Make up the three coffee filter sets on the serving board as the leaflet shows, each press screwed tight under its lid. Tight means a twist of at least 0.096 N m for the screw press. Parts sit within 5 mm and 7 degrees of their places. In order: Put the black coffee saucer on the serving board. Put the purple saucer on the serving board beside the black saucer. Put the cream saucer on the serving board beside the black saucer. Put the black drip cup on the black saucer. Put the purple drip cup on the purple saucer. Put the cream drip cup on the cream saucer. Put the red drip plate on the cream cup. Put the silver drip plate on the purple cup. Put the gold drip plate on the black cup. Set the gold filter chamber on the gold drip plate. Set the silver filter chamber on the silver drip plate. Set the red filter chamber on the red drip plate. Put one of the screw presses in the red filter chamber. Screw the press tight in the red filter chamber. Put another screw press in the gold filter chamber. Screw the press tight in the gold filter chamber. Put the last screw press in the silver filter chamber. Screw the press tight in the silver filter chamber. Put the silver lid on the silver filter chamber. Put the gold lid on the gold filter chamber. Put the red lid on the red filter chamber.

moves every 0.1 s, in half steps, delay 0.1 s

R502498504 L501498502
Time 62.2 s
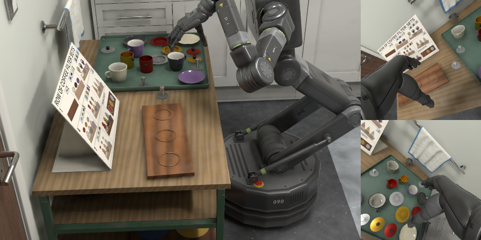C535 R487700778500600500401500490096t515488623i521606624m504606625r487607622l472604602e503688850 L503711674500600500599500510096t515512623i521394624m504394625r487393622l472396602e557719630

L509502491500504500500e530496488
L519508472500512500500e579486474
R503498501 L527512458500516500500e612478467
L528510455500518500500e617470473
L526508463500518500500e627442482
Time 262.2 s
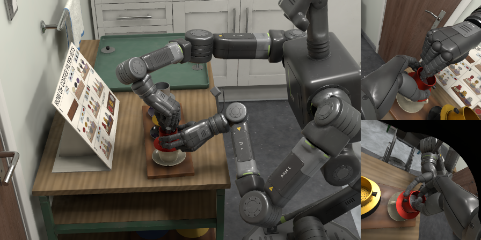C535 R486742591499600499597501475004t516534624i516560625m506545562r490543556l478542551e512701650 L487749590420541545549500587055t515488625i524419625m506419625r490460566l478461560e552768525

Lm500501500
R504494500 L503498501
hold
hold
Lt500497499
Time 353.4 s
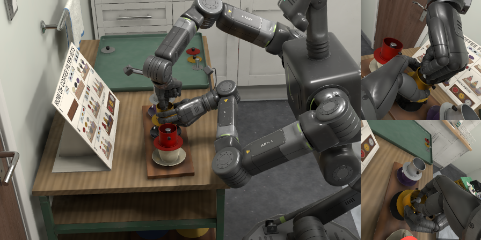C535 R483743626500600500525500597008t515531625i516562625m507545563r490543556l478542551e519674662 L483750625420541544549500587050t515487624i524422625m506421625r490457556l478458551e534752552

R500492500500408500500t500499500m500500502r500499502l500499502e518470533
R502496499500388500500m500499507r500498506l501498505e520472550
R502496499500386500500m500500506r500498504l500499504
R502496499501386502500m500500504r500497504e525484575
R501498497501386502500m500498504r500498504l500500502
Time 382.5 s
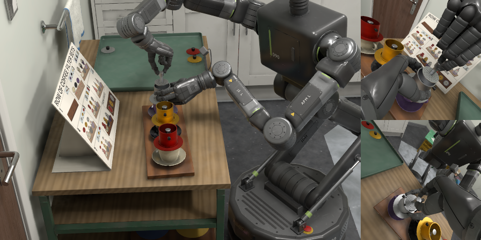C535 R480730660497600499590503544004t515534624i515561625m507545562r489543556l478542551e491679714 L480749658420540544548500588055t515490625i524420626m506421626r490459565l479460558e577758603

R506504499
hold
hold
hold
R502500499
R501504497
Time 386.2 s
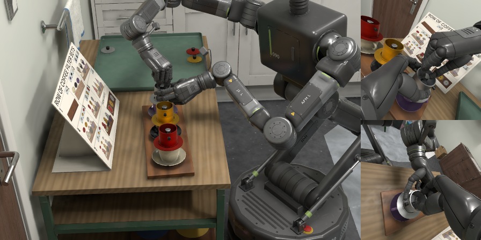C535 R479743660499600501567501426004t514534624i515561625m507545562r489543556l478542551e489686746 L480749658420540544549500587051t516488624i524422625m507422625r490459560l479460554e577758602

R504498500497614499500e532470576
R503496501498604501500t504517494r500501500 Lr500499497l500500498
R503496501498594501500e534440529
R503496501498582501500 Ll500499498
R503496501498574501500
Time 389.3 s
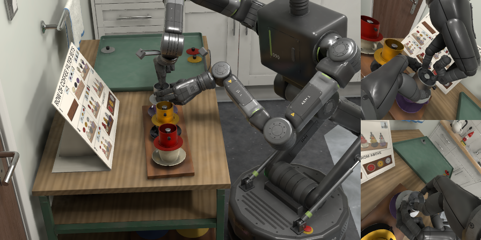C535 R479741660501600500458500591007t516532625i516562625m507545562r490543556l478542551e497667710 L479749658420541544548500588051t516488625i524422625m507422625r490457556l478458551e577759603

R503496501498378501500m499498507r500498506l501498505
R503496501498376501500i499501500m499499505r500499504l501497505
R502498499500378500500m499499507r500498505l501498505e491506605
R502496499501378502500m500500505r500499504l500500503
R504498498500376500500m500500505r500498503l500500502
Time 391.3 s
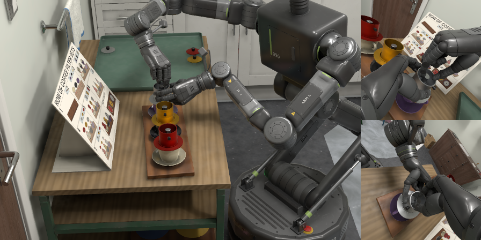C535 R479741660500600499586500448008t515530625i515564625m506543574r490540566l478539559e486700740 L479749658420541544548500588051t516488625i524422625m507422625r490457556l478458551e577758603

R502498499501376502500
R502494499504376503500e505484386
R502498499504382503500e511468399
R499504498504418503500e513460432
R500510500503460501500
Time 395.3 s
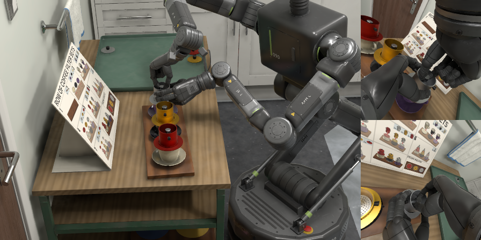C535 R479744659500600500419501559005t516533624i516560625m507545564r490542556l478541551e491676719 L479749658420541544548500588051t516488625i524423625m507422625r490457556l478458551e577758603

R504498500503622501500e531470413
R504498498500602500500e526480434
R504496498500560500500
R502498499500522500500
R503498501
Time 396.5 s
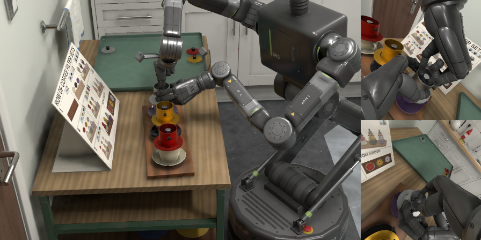C535 R479743659500600500474500597007t516531624i516561626m507545564r490542556l478541551e497670707 L479749658420541544548500588051t515488624i524423625m506422625r490457556l478458551e577758603

R502490504500412500500i500502500m500500501r500500501l500500501
R500496500500384500500t499500500m500500502r500500503l500500503e499478562
R500498500500378500500t499500500m500497505r500499504l500499503
R502496499500378500500m500499504r500499507l501498505
R502498499500376500500l501499503e491506605 Lt501470494m500514497
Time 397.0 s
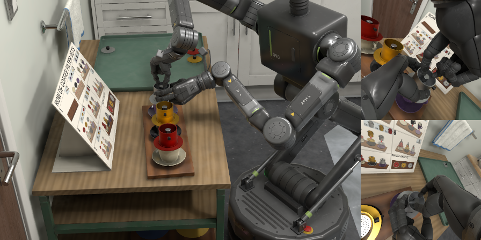C535 R479741660500600500414500551007t515531624i516563625m507543567r490541560l478541554e496666723 L479749658420540544548500588051t515488624i524423625m506422625r490457556l478458551e576758603

R503498501500376500500m500500502l500500503 L501500502
R503498501500376500500m500500502r500500502l500500502e496530623
R505498502500380500500r500500502
R503498501498382501500m500500502e504550609
R503498501498392501500m499500502l500500501
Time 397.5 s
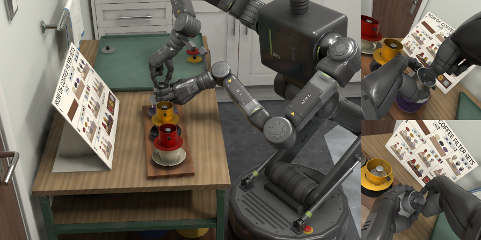C535 R479741660500600501411501454007t515531624i516563625m507543570r490540565l478540558e495674750 L479749658420541544548500588051t515488624i524423625m506422625r490457556l478458551e577758603

R501498502497402499500m499500502
R502498499499410498500m500500502
R499498498499414498500i499500500m500500502
R501498497500414500500l501499501e485560510
R500498500500410500500m500501501e477578499
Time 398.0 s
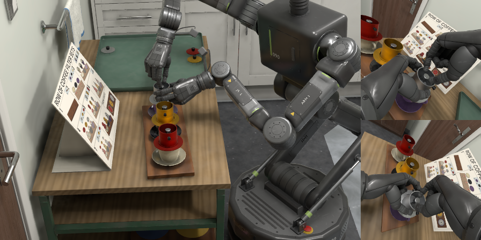C535 R479741660500600501470501405007t515531624i515563625m506543573r490541566l478540559e494684760 L479749658420541544548500588051t515488624i524423625m506422625r490457556l478458551e576758603

R501500502500404500500e472588481 Le500500500
R500500500499398498500e470574457
R502496499499390498500
R504500500500382500500
R504500498500376500500
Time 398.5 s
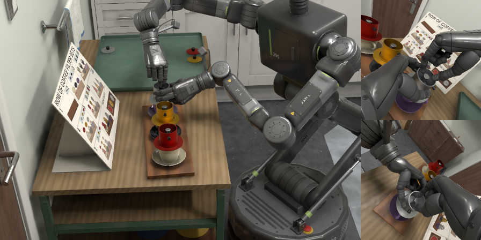C535 R479741660500600500558500418008t515531624i515563626m506544574r490540566l479539560e488699749 L479749658420541544548500588051t515488624i524423625m506422625r490457556l478458551e577758603

R504500498500374500500e480504386
R502498499501376502500e488490384 Lt501469494
R502496499501378502500
R502496499501384502500e502482390
R502498499504390503500e511466406
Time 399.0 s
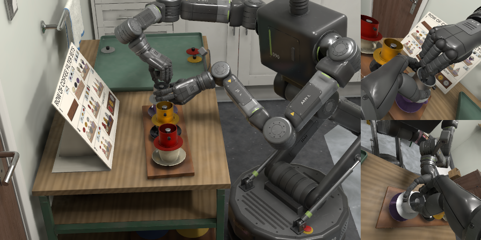C535 R479741659501600498600499506008t515531624i515563626m506544574r490540566l479539560e485699724 L479749658420541544548500588051t516488624i525423625m506422625r490457556l478458551e577758603

R501500502502416504500e512454434
R501508502504454503500
R499510503e506482486
hold
hold
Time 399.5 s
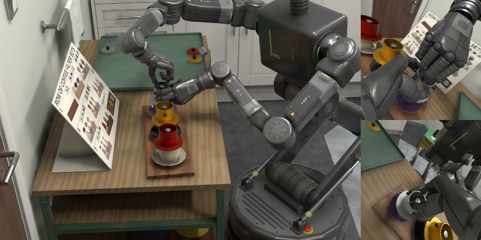C535 R479743660500600500591500542008t515530624i515563626m506544574r490540566l479539560e487693715 L479749658420541544548500588051t516488624i525423625m506422625r490457556l478458551e576758603

hold
R502500499t500500501
R504500498499500503500t500499501i500497500
R504502498t500499500i500495500
R504500498i501494500
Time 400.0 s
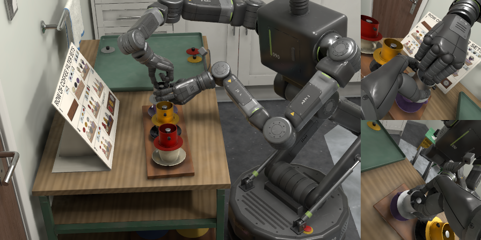C535 R479743659499600500591501542008t515530625i515561626m506544574r490540566l479539560e487693715 L479749658420541544548500588051t516488624i525423625m506422625r490457556l478458551e577758603

hold
R502498499500506500500t501507499i501494498l500500499
R502500499500544500500t501513497i501490496m500500497r500500497l500500498
R502500499500588500500t501517495i502486494l501500497e492506561
R500500500500618500500t502515496m500500497
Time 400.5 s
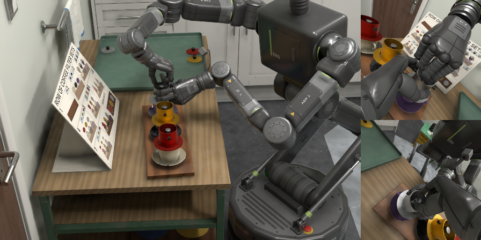C535 R479744659499600500598501518005t514532624i516559625m506544572r490540564l479539558e486694720 L479749658420541544548500587051t516488624i525422625m506422625r490457556l478458551e576758603

R503500501497624499500m500500497r500500497l501501497e498496606
R503500501497624499500m500500497
R503500501498624501500m500500497r499500497l500500498
R502500499498624501500m500500497r499500497l500500498e521492611
R502500499498624501500
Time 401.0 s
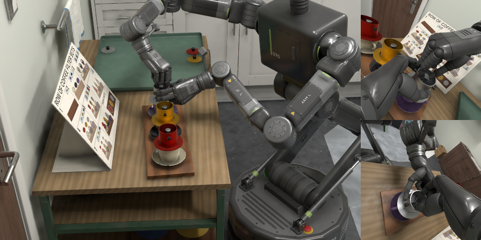C535 R479744659499600501559502419005t513532624i516559625m507544567r490540560l479539554e488692746 L479749658420540544548500587051t516488624i525422625m506422625r490457556l478458551e577758603

R502500499497612499500t504514496m500500497r500501497l500501498e529470580 Le498502501
R502500499497600499500e529458555
R502500499498592501500i502487496m500500497r500501498l500501498
R504500500498586501500
R503500501498582501500
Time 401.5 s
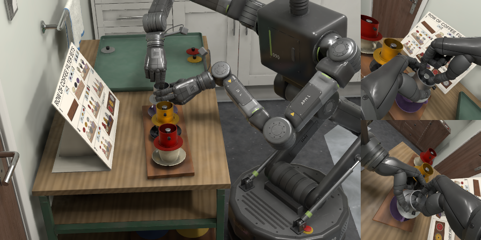C535 R479744659499600501490501400005t513532624i516559625m507544564r490541557l478541552e494683758 L479749658420540544548500587051t516488624i525422625m506422625r490457556l478458551e576759603

R504500500500582500500i502486495m500501499r500501499l500501499e506478499
R504500500500584500500e493504488
R504500498500586500500e483520477
R503500501501594502500e476526459
R504500500501606502500t505514496i502487496r500501499
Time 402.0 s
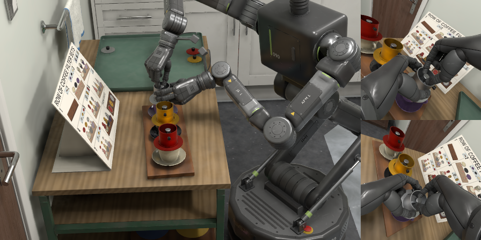C535 R479744660500600500422500437005t513532624i516559625m507545563r490542556l478542551e493683755 L479749659420541544548500587051t516488624i525423625m506422625r490457556l478458551e577758603

R504500498501618502500
R504500498500622500500e488468380
R504502498502624499500t505514496i502486495e495466376 L502498499
R503500501502626499500e504468373
R504502500503624501500
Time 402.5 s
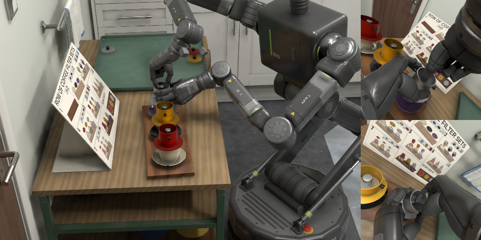C535 R479744660500600499402501522005t513533624i516559625m507545563r490543556l478542551e490677730 L479749658420541544548500588051t516488624i524423625m506422625r490457556l478458551e577758603

R504502500504624500500e515482392
R504504498504624498500e525474398
R504502498502624499500e529474410
R505502497502604499500e525482432
R505502497502560499500
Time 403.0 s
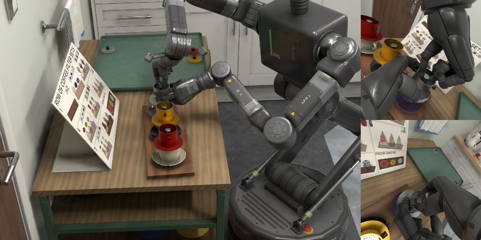C535 R479744660499600500464500593005t514533624i516560625m507545563r490543556l478542551e495672709 L479749658420541544548500588051t516488624i525422625m506422625r490457556l478458551e576758603

hold
R504502498
R504502498499500498500
Rt504511497i501489497
R504500498t502504499i501496499
R504496498502500499500t500499500i500501500
R504488500 L501498502
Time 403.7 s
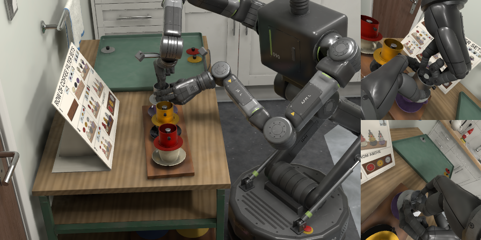C535 R479744659499600499474500597006t514532624i515561626m507545563r490543556l478542551e496671707 L479749658420541544548500588051t516487624i525422625m506422625r490457556l478458551e577758603

R505480502501494497500t500498500i500501500
R505480504499458498500 L501498502
R504488503500416500500t500499500i500501500e502476542
R504496503500386500500t501500500m500498503r500499504l500499504e500476559
R503498501500378500500t501500500m500499503l500499503
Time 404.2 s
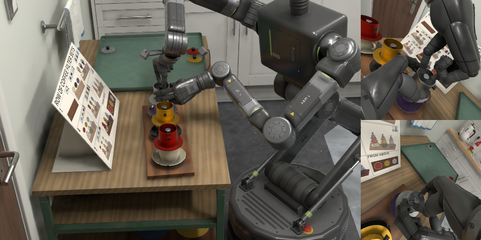C535 R479741660500600500435500576009t514530624i516563626m507545563r490542556l478541551e496667714 L479749659420541544548500587051t515487624i524422625m506422625r490457556l478458551e576758603

R503498501500376500500m500499507r500498507l501498506
R502498499500378500500t501500500m500500504r500499503l500500503e493504601
R504496498500378500500l500500503
R504498498500378500500m499499504r500500502l500500502
R504498500500380500500e497544622
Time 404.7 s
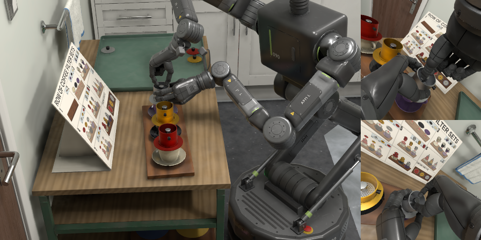C535 R479741660501600501400501494008t515531624i516563626m507544569r490541562l478540557e494669739 L479749659420541544548500587051t515487624i524422625m506422625r490457556l478458551e576758603

R502498499498382501500
R502496499498392501500m500501502r500500502l500500501e506546588
R502496499498402501500
R500496500500410500500r500500502
R500498500499414498500m500500501
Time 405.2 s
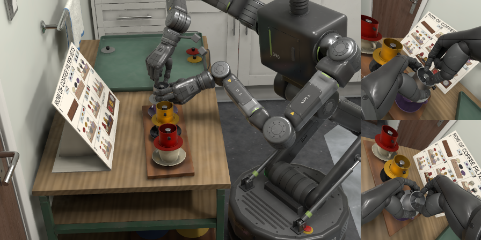C535 R479741660499600501443500418008t515531624i516563626m506543574r490541565l478540559e495680758 L479749659420541544548500587051t515487624i524422625m506422625r490457556l478458551e576758603

R502498499499414498500l501499501e487562518
R502496499499414498500e480576504 Le499502503
R503498501500408500500e475586486
R500498500500402500500e472576465
R500500500500392500500
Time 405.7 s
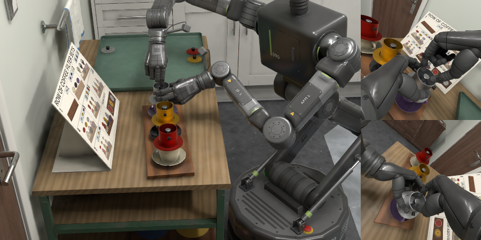C535 R479741660499600501512501401008t515531624i516563626m506543574r490541566l479539560e491696757 L479749659420541544548500588051t515487624i525422625m506422625r490457556l478458551e576759603

R502498499500384500500
R504498498500376500500
R504498498500374500500e478506387
R502498499500374500500e487490382
R503498501501376502500
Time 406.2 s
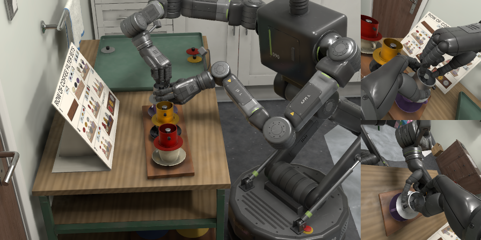C535 R479741659500600499589500454008t515531624i516563626m506543574r490541566l479539560e485700735 L479749659420541544548500588051t515488624i525422625m506422625r490457556l478458551e576759603

R503498501504378503500e503482387 L503498501
R504500498504380503500e512462396
R502504499504410503500e513454423
R500510500502452504500
R499512503
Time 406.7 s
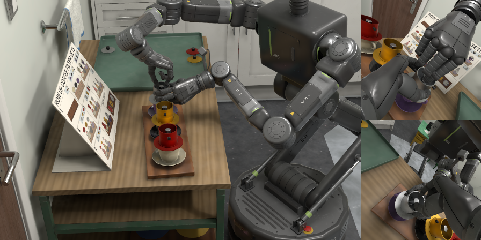C535 R480742659500600499591500542008t515531624i516563626m506543574r490541566l479539560e487694716 L479749659420540544548500588051t515488624i525422625m506422625r490457556l478458551e576758603

R499506503501498502500
hold
hold
hold
hold
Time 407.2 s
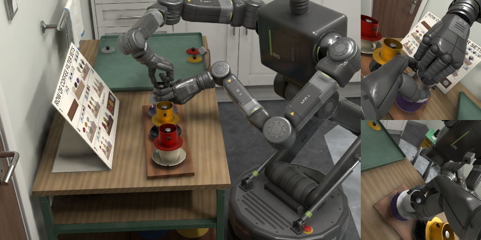C535 R479743660500600500590500543008t515530624i516563626m506543574r490541566l479539560e487694715 L479749659420541544548500587051t515488624i525422625m506422625r490457556l478458551e576758603

R500500500t500499500i500496499e502496499
Ri500493499e502496499
R502502499i500494500
Rt500503499i500497499
R502500499500508500500t501508498i501493497m500500498r500500498l500500498
